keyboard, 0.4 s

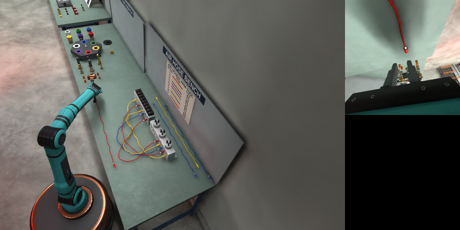R -555 1373 1337, -23 75 62, -94 1 -35, 26. Base. Camera 1450, 7 77 63, 100 -9 0

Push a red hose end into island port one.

> a12 f11 w9 q1
